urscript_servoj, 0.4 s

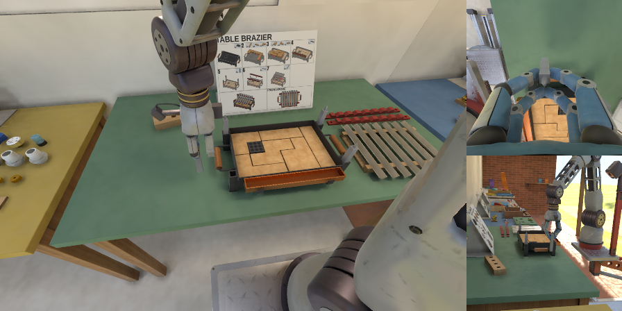R joints -32 8 126 0 46 31, 638 212 146, 0 1 -100, 100 1 0, 10, tips 18 -12 146, 18 14 146, -18 5 145, -18 -5 146. Torso joints 355. Base. Camera 308 180 503, 65 -9 -76, -14 -99 0
servoj([-0.5569, 0.1374, 2.2001, 0.0082, 0.7949, 0.5403])
rq_move(234)
set_thumb([0.018, -0.012, 0.146])
set_index([0.018, 0.014, 0.146])
set_middle([-0.018, 0.005, 0.145])
set_ring([-0.018, -0.005, 0.146])
set_torso([0.355])
set_base([0.000, 0.000, 0.0000])

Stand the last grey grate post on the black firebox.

servoj([-0.4957, -0.0012, 2.2914, 0.0077, 0.8451, 0.4821])
rq_move(255)
set_thumb([0.018, 0.003, 0.140])
set_index([0.018, -0.008, 0.136])
set_middle([-0.018, -0.014, 0.134])
set_ring([-0.018, 0.016, 0.134])
set_base([0.000, 0.000, 0.0001])
